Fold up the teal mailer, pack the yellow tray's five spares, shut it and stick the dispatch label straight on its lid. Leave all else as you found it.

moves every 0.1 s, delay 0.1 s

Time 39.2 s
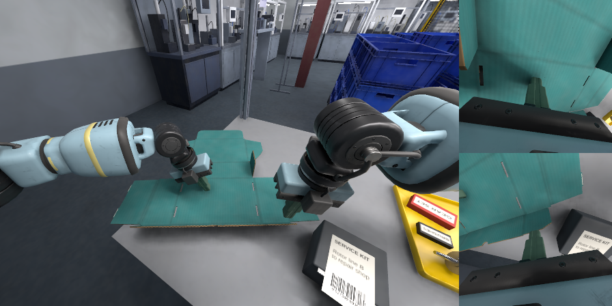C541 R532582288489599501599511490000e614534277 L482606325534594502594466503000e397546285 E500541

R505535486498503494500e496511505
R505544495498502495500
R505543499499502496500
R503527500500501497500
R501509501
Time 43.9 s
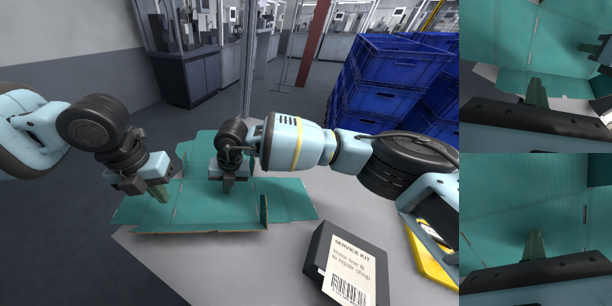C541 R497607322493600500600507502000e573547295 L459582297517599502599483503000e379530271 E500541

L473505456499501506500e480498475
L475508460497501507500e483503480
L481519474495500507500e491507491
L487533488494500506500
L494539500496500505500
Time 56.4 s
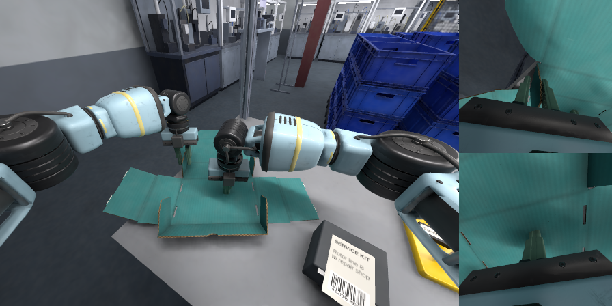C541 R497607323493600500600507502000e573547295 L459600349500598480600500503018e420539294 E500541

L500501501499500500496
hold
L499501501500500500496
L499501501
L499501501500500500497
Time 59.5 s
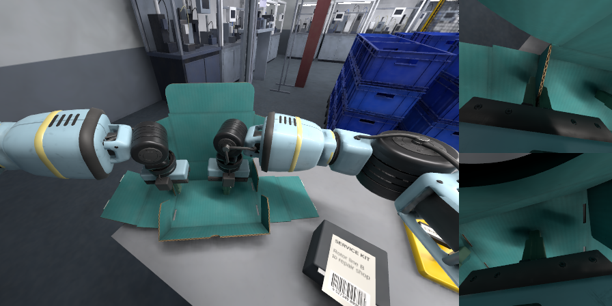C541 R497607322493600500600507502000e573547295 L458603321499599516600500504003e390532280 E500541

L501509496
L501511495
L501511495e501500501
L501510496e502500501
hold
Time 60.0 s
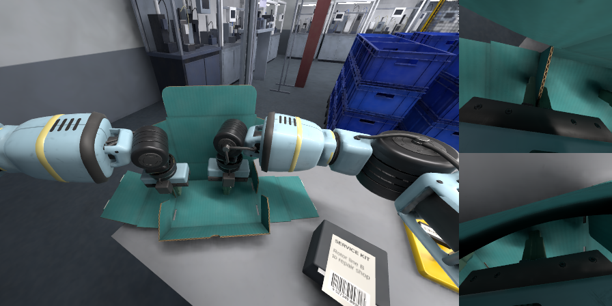C541 R497607322493600500600507502000e573547295 L458605319499599516600500504003e390532280 E500541

hold
hold
R501503501500501500525 L501505498498501500490
R501491500500502500540
R503475497501512501540
R505463493502523503540
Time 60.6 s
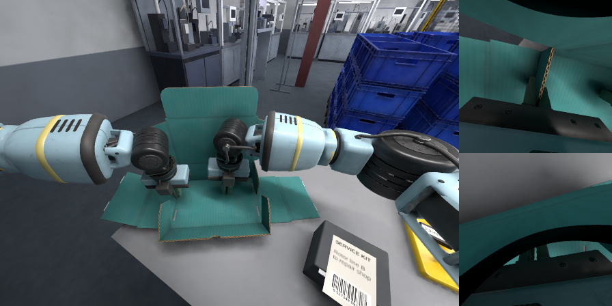C541 R497605321494600500600506501013e573546294 L458605319499599516600500504003e390532280 E500541

R506460490503528504540e515474497 L501507499
R506460488503530503540 L501510499
R507463486503531503540 L501512499
R510470484502531504532 L500514499
R517482479502532504500
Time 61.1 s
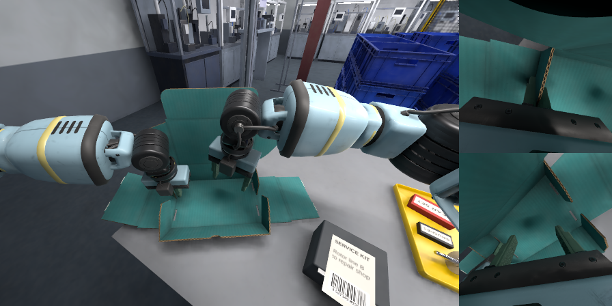C541 R501585316490599510587514453085e581534293 L458606319499599517600500504003e390533280 E500541

R522493474502533503506
R525500470503533503500
R525505468503534504504
R526507466502534504500
R525509468502531503500e516496493
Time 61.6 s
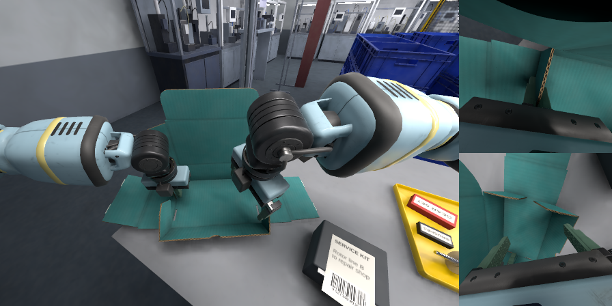C541 R514581298493597523536524410110e595529288 L458606319499598518600500503003e390533280 E500541

R516517480501519502500e508500496
R505525493e502511502
R501527501499501500500e499516503 Le502505502
R500525503
R500517508500501500500
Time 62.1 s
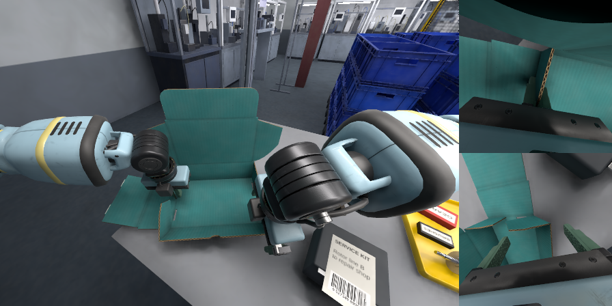C541 R519590290496597525514526404110e597533287 L458605319499598518600500503003e390532280 E500541

R498505514500502500500
R498498516499503500500
R498495516500503500500
R497495516500505500500
R497496516500508500500
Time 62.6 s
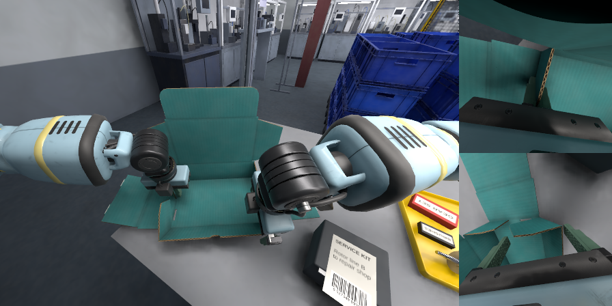C541 R519591297497597526509526404110e596534288 L458605319499598518600500503003e390532280 E500541

R500496518500513500500
R503497521500518500500
R503499522500518500500
R502502521500514500500
R501505515500509500500e497499501
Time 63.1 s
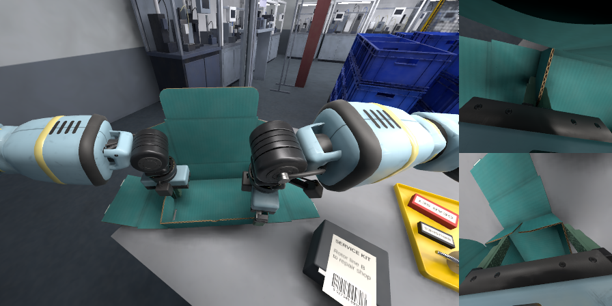C541 R519589305504597525486525404110e593533289 L458605319499598518600500503003e390532280 E500541

R500508508 Le502506502
R499510504501501500500
R499512502
R499508502
R500509502
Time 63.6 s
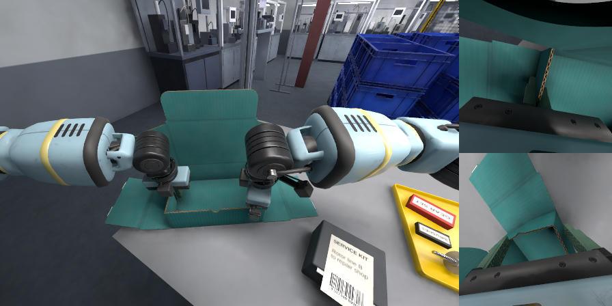C541 R519594309506597525478525406110e592536290 L458607320499598518600500504003e390534281 E500541

hold
hold
hold
R501510502 L500507500
R501511502 L500503501496501500515
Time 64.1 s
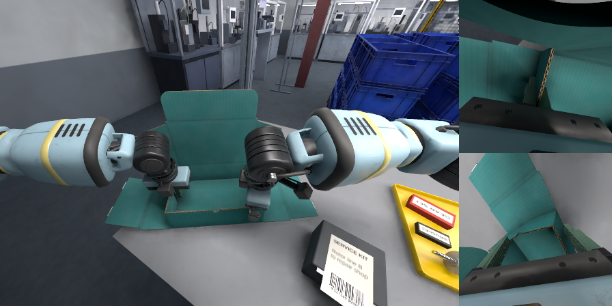C541 R519594309506596526478527406110e592536290 L458607320499598518600500504003e390534281 E500541

L500502501
L499502501497501500500
R501509500
L499499500
L499480499
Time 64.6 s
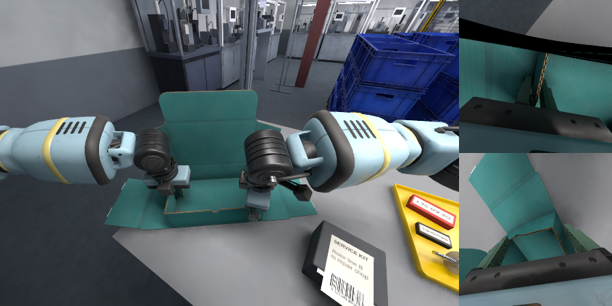C541 R519595309506596528478528407110e592536290 L458606319500599515600500503017e390534281 E500541

L499458497500500499497
L491452495499500497500e485477484
Re502502500 L480459493498500495494
L466470494498500491500
L453479495497499488492
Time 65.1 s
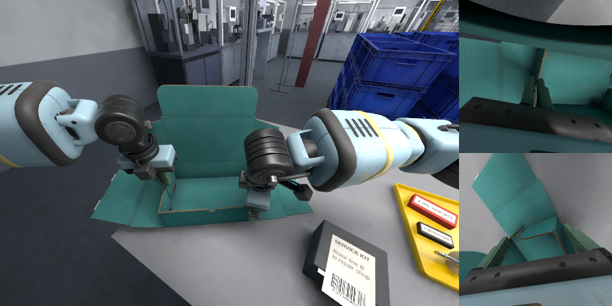C541 R519595309506596528478529407110e591535290 L453586316506599514600494502007e384525274 E500541

L449488492496499486500
L453493490497500486500
L459503487497500486500
L464513484497500487500
L467520482497500489500
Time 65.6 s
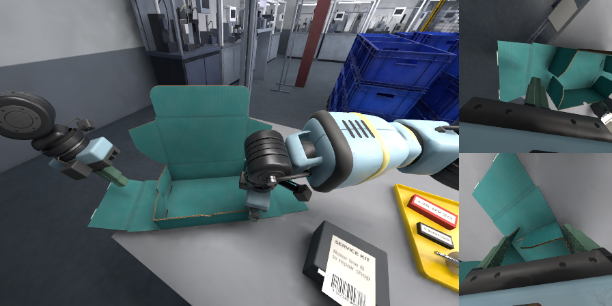C541 R519596309506596526478527406110e592536289 L426583309533594508594466504000e360536244 E500541

L469522482497500489500
L470524482497500489500
L472522484498500490500
L483514490499500494500
hold
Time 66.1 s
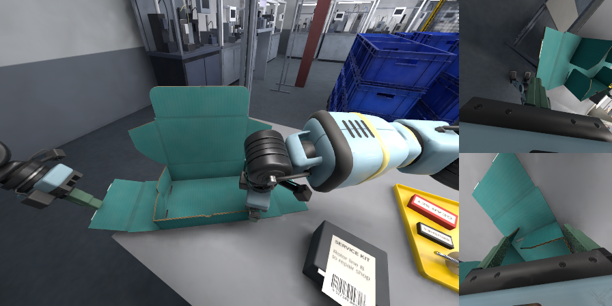C541 R519596309506596526478527406110e592536290 L412594301550586504586450506000e355542227 E500541

L500501501
hold
L503498501500499501515
L514488505500498506500
L527476510501498511527
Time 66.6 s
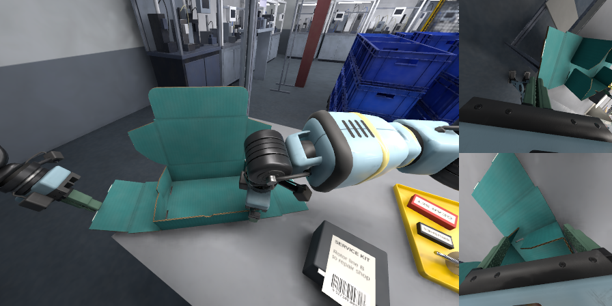C541 R519596309506596526478527406110e592536289 L413593301549587505587451507011e355542228 E500541

Re501502500 L533470512502498513500e510483533
L533470512502498513515e513480536
L534475512502498514500e518478541
L537482512502497515500e524476545
L539491514502497514500e529477546
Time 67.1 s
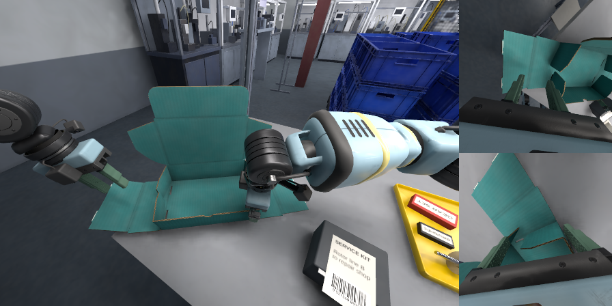C541 R519596309506596526478527406110e592536289 L433577308522597510597477510044e364531250 E500541

L539502515502498514500e535480547
L539510517502498514500e541483547
L537515517502498512500
L525524512502498508500
L511531508
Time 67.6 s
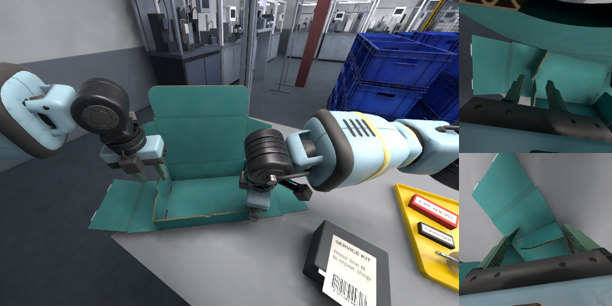C541 R519595309506596526478527406110e592536289 L451581315500599514599499513044e381523270 E500541

L502535506
L499533506500500500489
L499525504e502510504
L500516503500501500460e501505502
L500509501e501502501
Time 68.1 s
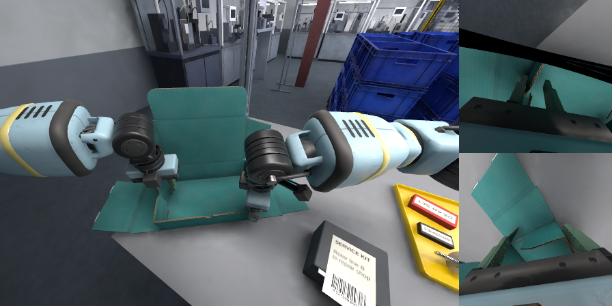C541 R519596309506596526478527406110e592536289 L452598318498599514599500514027e385530276 E500541

L500505500500500500500
R500502500 L500501501
hold
L500503501
R500501500 L500505501
R500497501 L500508501
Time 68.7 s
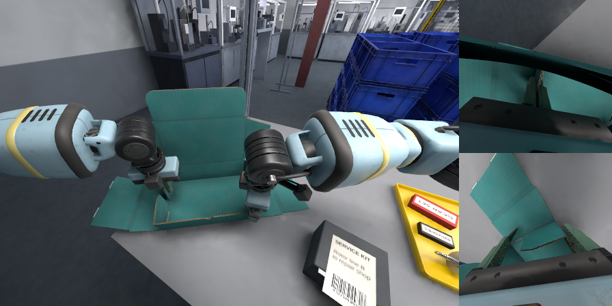C541 R519596309506596526478526406110e592536290 L452599319498599514599500513002e386530277 E500541

R500491501 L500511502
R497487501
R494487500
R495492500
hold
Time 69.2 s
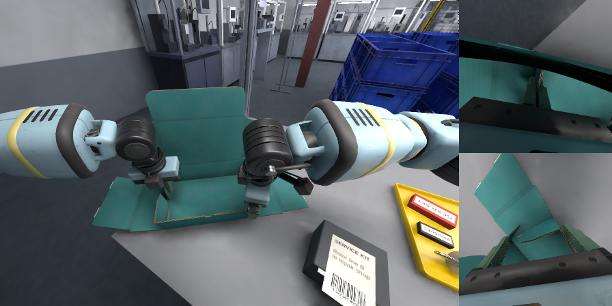C541 R518590309506597525478526406110e591533290 L452599319498599514599500513002e386531277 E500541

hold
R500501502
hold
hold
hold
R500502502
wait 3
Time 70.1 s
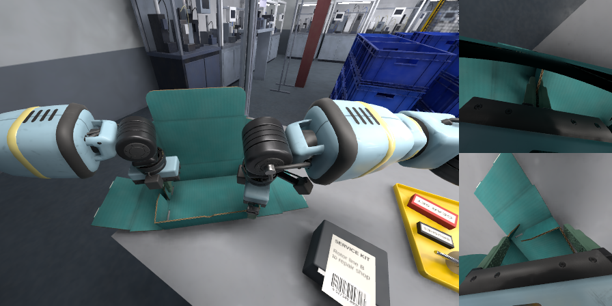C541 R518591309506597525478525406110e591533290 L452599319498599514599500513002e386531277 E500541

R501500507500496500500 L500514501
R502501512500492500500 L500516501
R501502514500494500500
R499505512
R499509508
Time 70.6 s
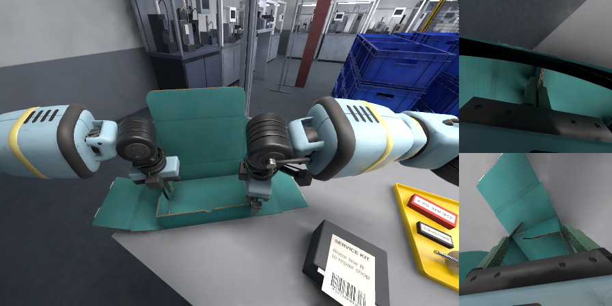C541 R518591313504597525485525404110e592534290 L452599319498599515599500514002e386531277 E500541

R499513504
R500511503
R499506502
R497505502
R495505501
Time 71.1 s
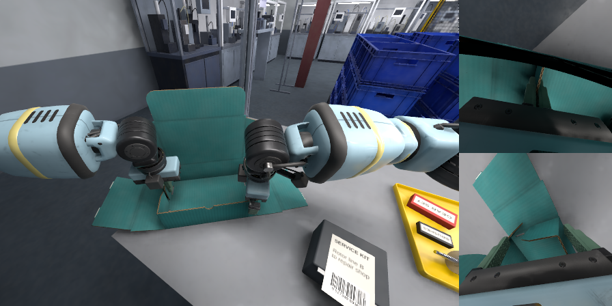C541 R518594313504597526486526405110e591536290 L452599319498599515599500514002e386531277 E500541

R493505501
R493505501
R495507502
R497509503
hold
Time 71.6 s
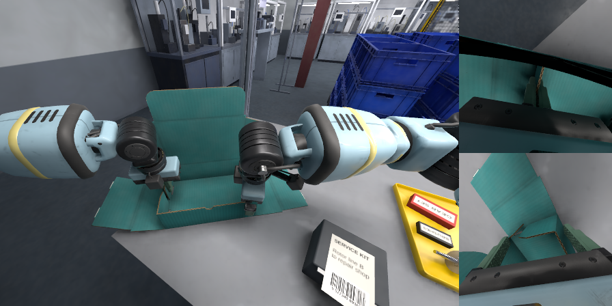C541 R516594313504596527485527405110e589536291 L452599319498599515599500514002e386531277 E500541

hold
hold
R499509503 L500508502
R500509503 L500502503499501500518
L500500503
hold
